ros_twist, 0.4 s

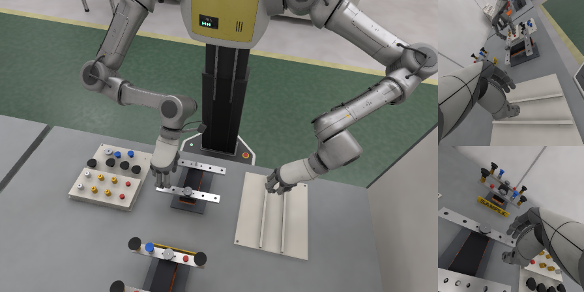R 581 -62 123, 0 0 -100, 99 -15 0, 41, tips 14 22 134, 26 79 135, 7 79 135, -11 44 71. L 540 295 134, 0 0 -100, -37 93 0, 40, tips 14 -23 134, 26 -79 135, 7 -79 135, -11 -43 71. Base. Camera 968 138 860, -59 -8 -80, -20 98 5

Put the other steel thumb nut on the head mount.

right_twist: {linear: {x: -0.080, y: -0.215, z: -0.031}, angular: {x: 0.00, y: -0.01, z: -0.02}}
right_gripper: {position: 0.041}
right_thumb: {thumb_x: 0.000, thumb_y: 0.000, thumb_z: 0.000}
right_index: {index_x: 0.000, index_y: 0.000, index_z: 0.000}
right_middle: {middle_x: 0.000, middle_y: 0.000, middle_z: 0.000}
right_ring: {ring_x: 0.000, ring_y: 0.000, ring_z: 0.000}
left_twist: {linear: {x: 0.000, y: 0.000, z: 0.000}, angular: {x: 0.00, y: 0.00, z: 0.00}}
left_gripper: {position: 0.040}
left_thumb: {thumb_x: 0.000, thumb_y: 0.000, thumb_z: 0.000}
left_index: {index_x: 0.000, index_y: 0.000, index_z: 0.000}
left_middle: {middle_x: 0.000, middle_y: 0.000, middle_z: 0.000}
left_ring: {ring_x: 0.000, ring_y: 0.000, ring_z: 0.000}
cmd_vel: {linear: {x: 0.000, y: 0.000}, angular: {z: 0.000}}
